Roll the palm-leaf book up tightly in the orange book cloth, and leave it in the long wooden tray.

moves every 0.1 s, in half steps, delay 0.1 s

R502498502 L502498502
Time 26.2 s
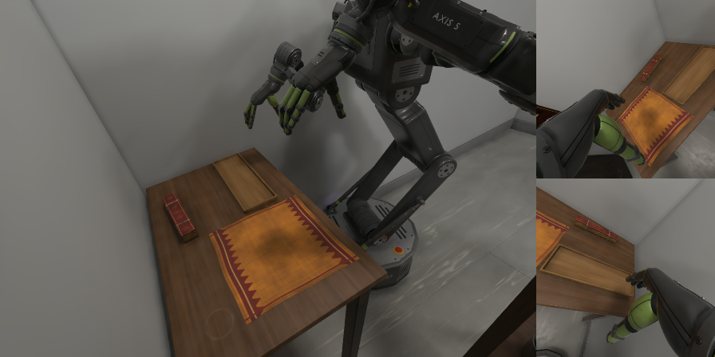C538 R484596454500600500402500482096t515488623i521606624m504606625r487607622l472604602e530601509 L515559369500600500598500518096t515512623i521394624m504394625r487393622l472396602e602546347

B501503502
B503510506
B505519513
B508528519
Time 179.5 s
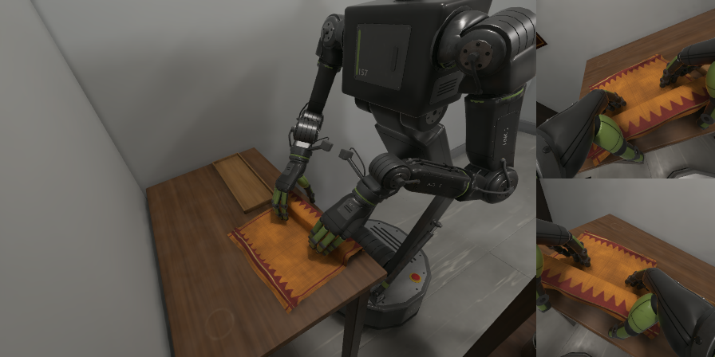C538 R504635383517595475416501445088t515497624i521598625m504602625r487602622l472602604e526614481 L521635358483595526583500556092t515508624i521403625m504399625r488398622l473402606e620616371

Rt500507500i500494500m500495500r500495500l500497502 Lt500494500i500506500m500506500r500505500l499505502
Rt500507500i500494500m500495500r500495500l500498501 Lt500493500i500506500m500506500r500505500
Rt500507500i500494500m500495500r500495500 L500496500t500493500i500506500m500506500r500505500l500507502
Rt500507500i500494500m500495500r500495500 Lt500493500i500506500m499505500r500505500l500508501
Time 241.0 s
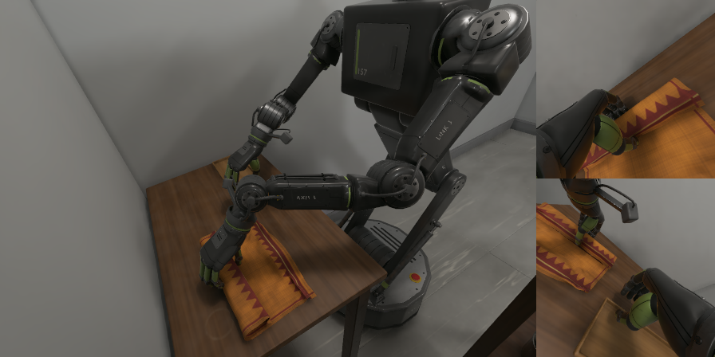C538 R466620395488599492417486446028t515525624i521568625m504568625r487569621l473571609e500599486 L455634336499600499586501551044t516486625i521426625m504427626r487427622l473430609e553592350

L509494504491500516500
L511494504488500520500
L511494506485500524500i500508499r501501500
L511494508485500526500
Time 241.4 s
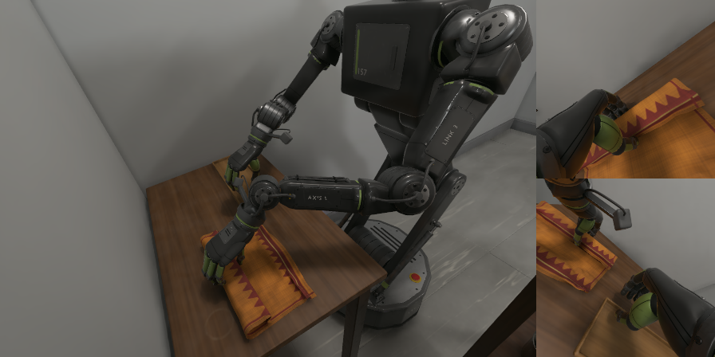C538 R466620395488599492417486446028t515525624i521568625m504568625r487569621l473571609e500599486 L456633337486599492585517550044t516486625i521426625m504426626r487427621l473430609e559597350

L511494506485500526500
L511494506485500524500e536524505
L511496508485500524500l500501500
L511496506485498526500
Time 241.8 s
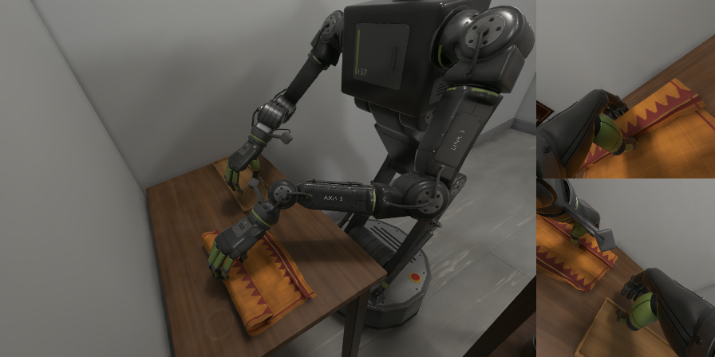C538 R466620395488599493417486446028t515525624i521568625m504568625r487569621l473571609e500599486 L457632338468593480580538547044t516486625i521426626m504426626r488427621l473430609e568603352

L513496507485500526500t500485498i500507499
L513498507485500524500e531516510
L511498506487500522500e524510503
L509498506490500518500
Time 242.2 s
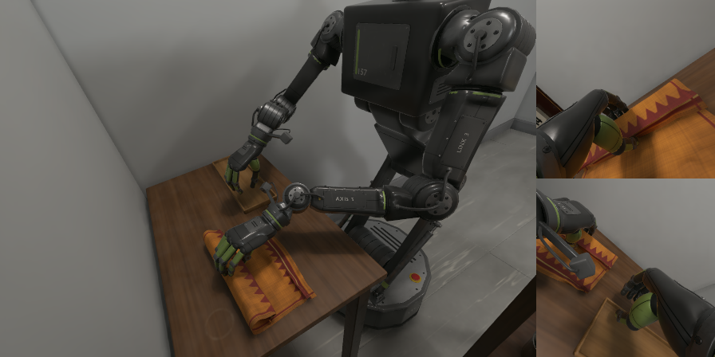C538 R466620395488599492417486446028t515525624i521568625m504568625r487569621l473571609e500599486 L459631339452582470571557542044t516486625i521426626m504426626r488427621l473431609e576608355

L507498504493500513500e512506502
L505498503496500507500t500486498
L504498501497500504500
hold
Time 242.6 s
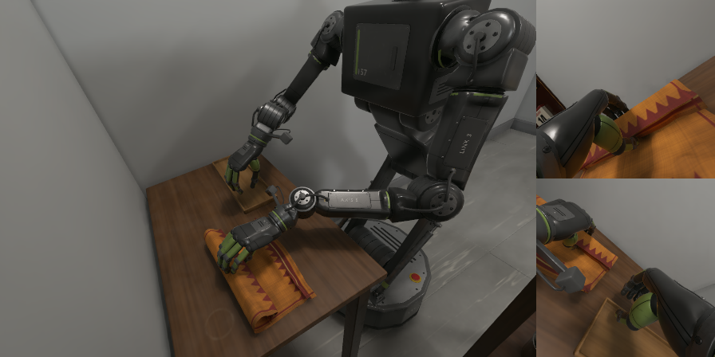C538 R466620395488599493417486446028t515525624i521568625m504568625r487569621l473571609e500599486 L460631339445577467566564539044t516486625i521426626m504426626r488427621l473431609e579610355

hold
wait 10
Lt497506500
Lt497511499
hold
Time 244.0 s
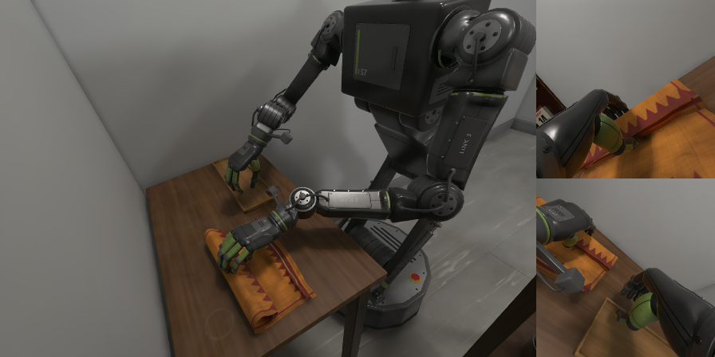C538 R466620395488599492417486446028t515525624i521568625m504568625r487569621l473571609e500599486 L460631339445576467566565539045t516487625i521426626m504427626r488427621l473431609e579610355

hold
Lt499499500
Lt500496501
Lt500493501
